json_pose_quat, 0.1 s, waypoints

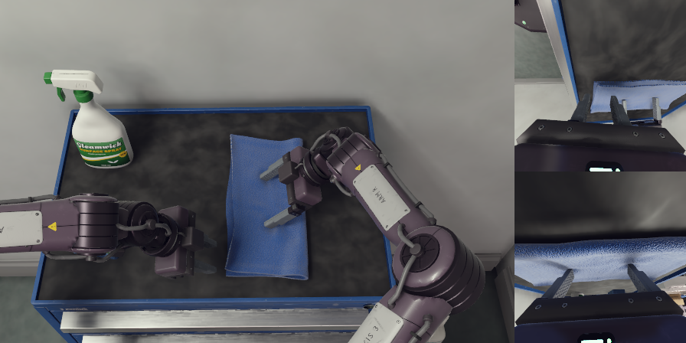R 582 -206 21, -4 65 -76, -100 -6 0, 100. L 431 -94 80, 12 -50 -86, 99 0 14, 37. Camera -12 -188 1048, 54 0 -84, -1 -100 -1
{"right": {"position": [0.582, -0.206, 0.021], "rotation": [0.238, -0.685, 0.641, 0.251], "gripper": 0.100}, "left": {"position": [0.431, -0.094, 0.080], "rotation": [0.230, 0.693, 0.670, -0.132], "gripper": 0.037}}

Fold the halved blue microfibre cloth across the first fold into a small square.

{"right": {"position": [0.580, -0.207, 0.026], "rotation": [0.236, -0.685, 0.643, 0.249]}, "left": {"position": [0.431, -0.095, 0.079], "rotation": [0.232, 0.691, 0.672, -0.129]}}
